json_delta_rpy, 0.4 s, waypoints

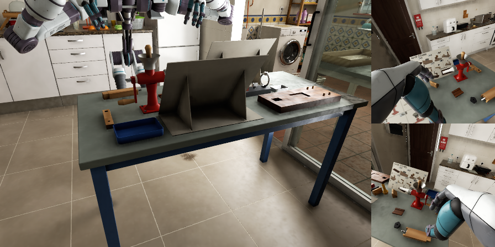R 567 -232 1128, 0 34 -94, 100 0 0, 45, tips 21 25 153, 34 90 154, 9 91 154. L 570 230 1130, 0 -34 -94, -100 1 0, 113, tips 22 9 153, 34 -124 155, 9 -124 155. Base. Camera 1776 -312 1230, -81 35 -47, 39 92 1

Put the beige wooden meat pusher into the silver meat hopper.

{"done": true}
